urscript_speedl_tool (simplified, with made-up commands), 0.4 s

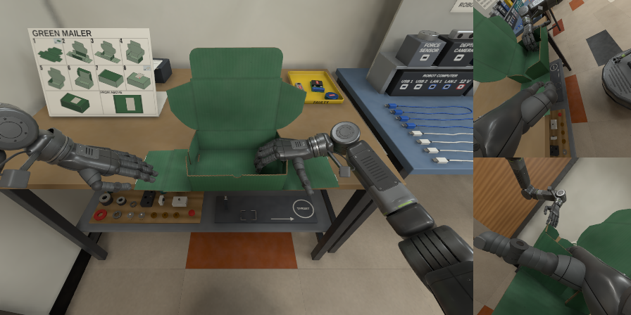R 95 480 400, -51 86 1, -86 -51 -3, 63, tips 122 2 32, 21 80 125, 4 81 125, -13 81 122, -28 83 109. L -305 422 289, -16 99 -6, -90 -17 -39, 42, tips 55 -91 68, 27 -143 97, 4 -154 102, -18 -145 98, -39 -123 85. Base. Head 0 37. Camera 1262, 0 72 69, 100 0 0

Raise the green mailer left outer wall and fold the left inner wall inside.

right: speedl(in_tool([0.002, 0.002, -0.001, 0.00, 0.00, 0.00]), a=5)
right: rq_move(87)
right: set_thumb([0.000, 0.000, 0.000])
right: set_index([0.000, 0.000, 0.000])
right: set_middle([0.000, 0.000, 0.000])
right: set_ring([0.000, 0.000, 0.000])
right: set_little([0.000, 0.000, 0.000])
left: speedl(in_tool([0.067, 0.023, 0.075, 0.42, -0.04, -0.47]), a=5)
left: rq_move(142)
left: set_thumb([0.004, 0.000, 0.000])
left: set_index([0.000, 0.000, 0.000])
left: set_middle([0.000, 0.000, 0.000])
left: set_ring([0.000, 0.000, 0.000])
left: set_little([0.000, 0.000, 0.000])
set_base([0.000, 0.000, 0.000])
set_head([0.00, 0.00])
